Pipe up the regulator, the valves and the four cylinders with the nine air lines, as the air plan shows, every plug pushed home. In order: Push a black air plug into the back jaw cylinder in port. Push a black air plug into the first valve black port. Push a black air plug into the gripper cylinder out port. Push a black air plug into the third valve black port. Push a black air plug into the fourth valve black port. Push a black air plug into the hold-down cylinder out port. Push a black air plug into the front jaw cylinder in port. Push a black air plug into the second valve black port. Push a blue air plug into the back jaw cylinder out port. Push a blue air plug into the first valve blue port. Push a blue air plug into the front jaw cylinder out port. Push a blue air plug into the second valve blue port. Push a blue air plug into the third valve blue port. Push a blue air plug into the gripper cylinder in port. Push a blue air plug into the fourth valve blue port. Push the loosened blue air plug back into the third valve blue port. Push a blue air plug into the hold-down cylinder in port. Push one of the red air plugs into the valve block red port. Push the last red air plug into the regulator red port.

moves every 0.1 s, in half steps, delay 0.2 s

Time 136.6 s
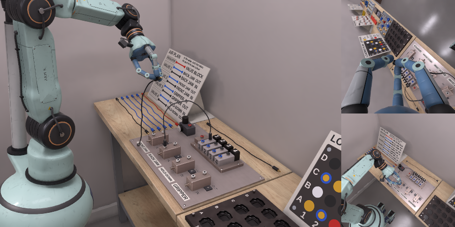C526 R486593512538564434467576556012t500480647i501500643m482509650e402531494

R520546468
R520542468
R520540466
R522540467
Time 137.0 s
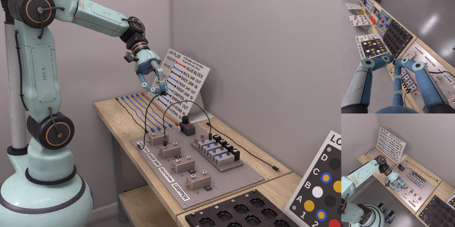C526 R491604505538564434467576556012t500480647i501500643m482509650e403531497

R524542467
R524540467
R524540467
R522542467
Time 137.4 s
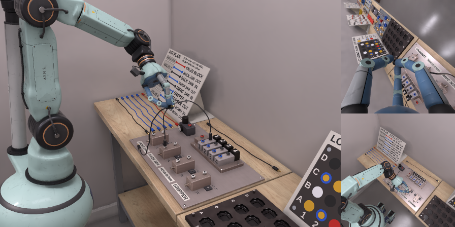C526 R495611498538564434467576556011t500480647i501500643m482509650e405532500

R523542469
R523546469
R523546471
R521546471
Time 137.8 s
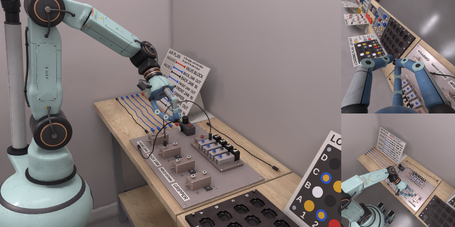C526 R500621491538564434467576556011t500480647i501500643m482509650e411532503

R519546472
R517546472
R515550476
R514554480
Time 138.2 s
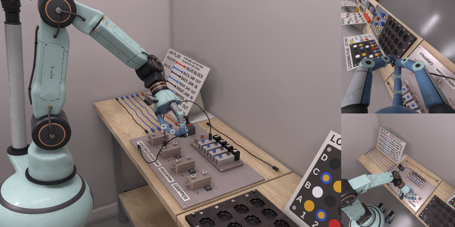C526 R505631485538564434467576556011t500480647i501500643m482510650e419534506

R509554489
R503556494
R498558498500498500500
R494560501
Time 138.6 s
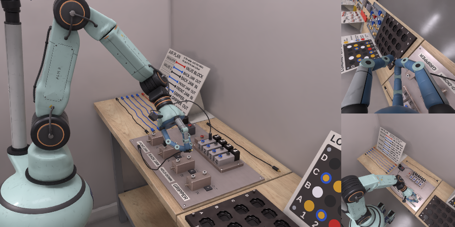C526 R508644481538564434467577556011t500480647i501500643m482510650e429537509

R492558501
R492558501502498500500
R490560501
R488558503500498500500
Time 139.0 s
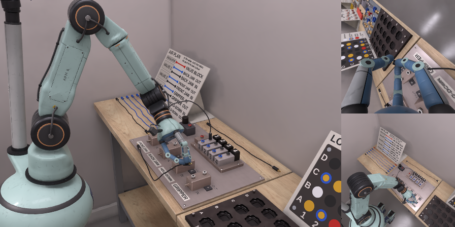C526 R506655481539564434467577555011t500480647i501500643m482510650e439542512

R481554508500496500500
R473552513
R476552515
R481552514500498500500
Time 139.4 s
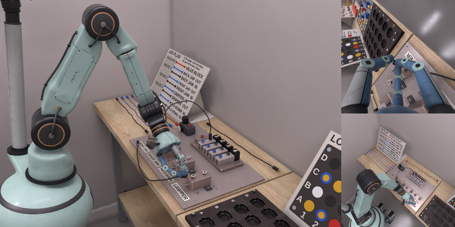C526 R503668482540565435466576555011t500480647i501500643m482510650e447547516

R489544509
R494530503
R498514500
hold
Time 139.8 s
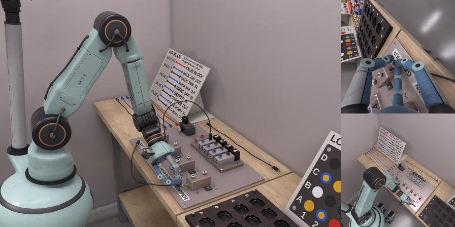C526 R500678485541564435465577554011t500480647i501500643m482510650e454554520

hold
hold
hold
hold
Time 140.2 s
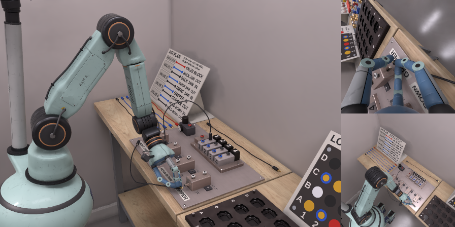C526 R499679485541565435465576554011t500480647i501500643m482510650e455554520

hold
R500502500500496500500
R500504502498492498500
R500506502498492498500
R502506502498492498500
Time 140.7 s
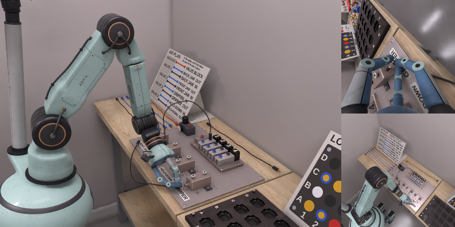C526 R500679485543564436464577553011t500480647i501500643m482510650e455554521

hold
R500502500500498500500
Ri511510507
Ri513512508
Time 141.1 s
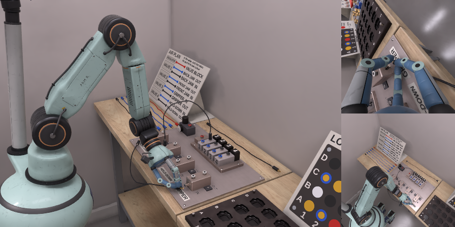C526 R500680485546563437463577551011t500480647i501499642m482509650e456555521

Ri513513507
Ri512515506
Ri506514504m503499500
R502500500i497507500m503499500
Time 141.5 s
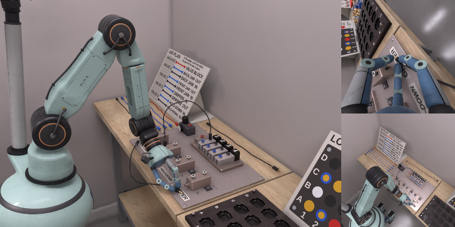C526 R500680485546563437463577551016t500480647i514509650m489505647e456555521

Ri495505499m504499500
Rm504499500
Ri497502500m503499500
Ri500501500m501500499
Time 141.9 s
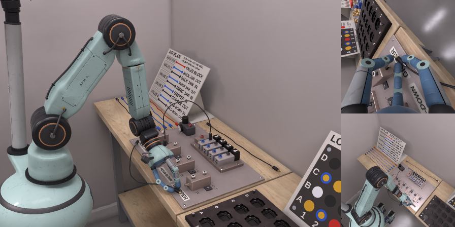C526 R500680485546563437463577551015t500480647i514510650m491505648e456555521

Rt500499500i502501500m498501499
Rt500496500i504502500m496503499
Rt500495500i505503500m495504500
Rt500499500
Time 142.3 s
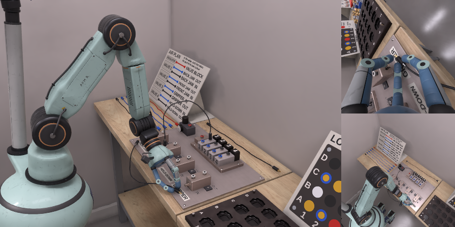C526 R500680485546563437462577551017t500479647i515510649m490505647e456555521

Rt500503500i505504500
Ri504504501
Rt500502500i504504501
Ri504504502
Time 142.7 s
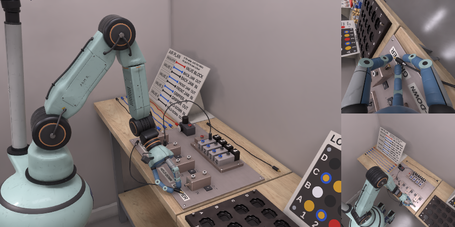C526 R500680485546563437463577551022t500480647i518511649m486508648e456555521

Ri504505502
Ri504505502
Ri505505502
Ri505506502
hold
Ri505507502
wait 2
R500502498500496500500t500499500i510510501m495503499
R500504496500492500500i508508500
R499504494500490500500i507507500
R500504496500488498500i505506500
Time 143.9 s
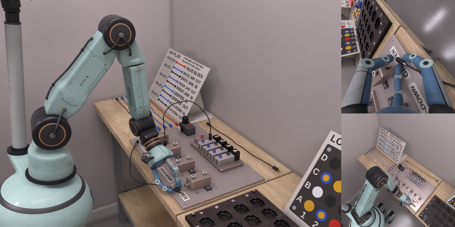C526 R500680485547563438462578550025t500479647i520512648m484509647e456555521

R502504496498486498500
R501506494498486498500i503505501
R502506496500490500500
R502506498500492500500i502505502
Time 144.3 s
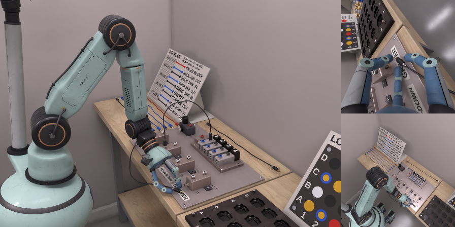C526 R500680484553562442458578545029t500479647i521512646m481511647e457555520

Rm501501500
Ri501505502
Ri501505502
Ri500505502
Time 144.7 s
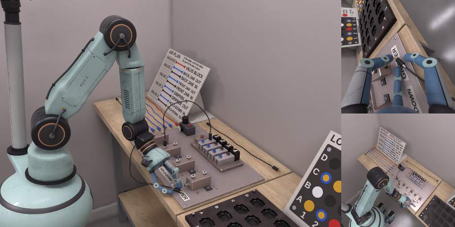C526 R500680484555562444456579543028t500479647i521511646m481510646e457555520

hold
Ri500506502m501502501
Ri500506502
Ri500506502m501503501
Ri499506502
hold
Rt500501500i498503500m502501500
Rt500504499i493498498m506498498
R504506498t500508497i489495495m510495495
Rt500508497i489495495m510495495
Rt500499501i502502501m497502502
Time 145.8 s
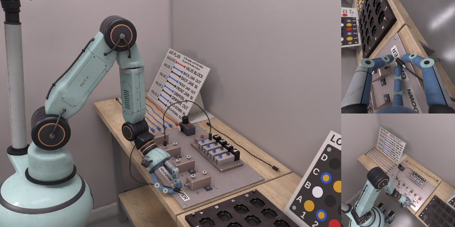C526 R500681484555562444456579543017t500482646i515508646m486508645e457556519

Ri504504502m495504503
Ri505505503m495505503
Ri504504502m495504502
Rt500499500i504504502m496504502
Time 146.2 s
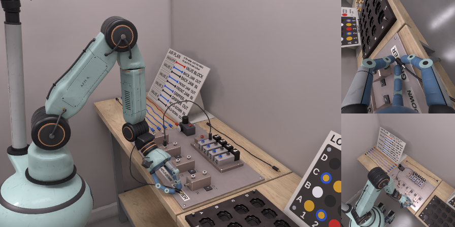C526 R501681484556562444456579543018t500482646i515508646m485508646e458556519

Ri504504502m496505502
hold
Ri493497500m507497500
hold
Ri493497500
Ri496499500m505500500
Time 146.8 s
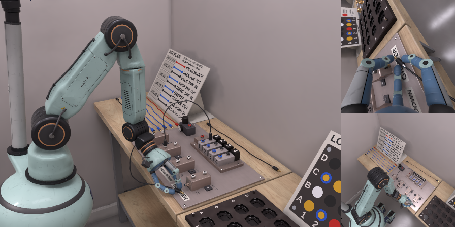C526 R501681484556562444456579543015t500481646i513506647m487506647e457556519

Ri496500500
hold
Ri496501499
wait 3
R502494498502504500500
R504484496502508500500
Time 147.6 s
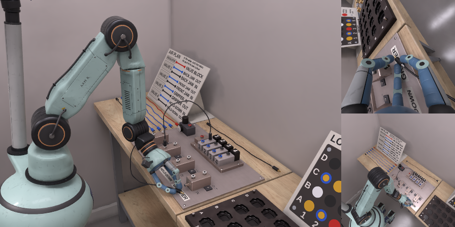C526 R501681484556562444456579543015t500481646i513506648m487506648e458556519

R507476493500512502500
R507470491502518502500
R508472485504520504500
R508474479506520503500
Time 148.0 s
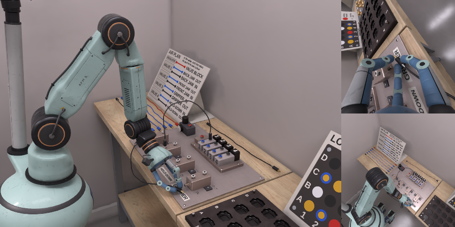C526 R501677483551563441458578547016t500481646i513507648m487507648e453552517

R505478475504518504500
R503480473504516504500
R503482472504516504500
R500484468504518504500
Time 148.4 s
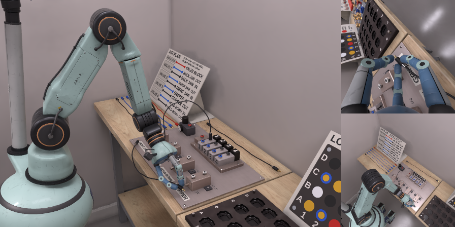C526 R502672478541566437464575556016t500481646i513507648m487507648e449548513

R499486470504518504500
R497486470504516504500
R495486470504516502500
R493486473504516502500
